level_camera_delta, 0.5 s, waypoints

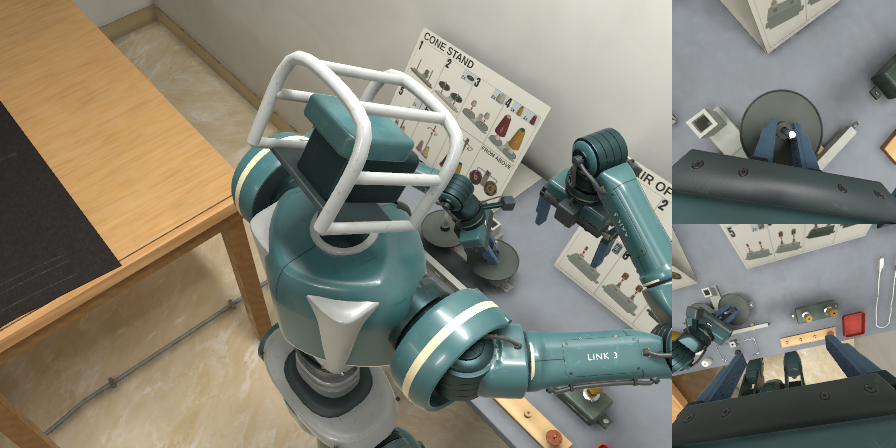R 346 913 683, 0 100 0, 61 0 -79, 110. L 278 1196 857, 46 88 -15, -27 -2 -96, 21. Base. Camera 1271, -5 78 63, 100 6 0

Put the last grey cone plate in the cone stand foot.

R500501500 L501532500499499499491 B500500500
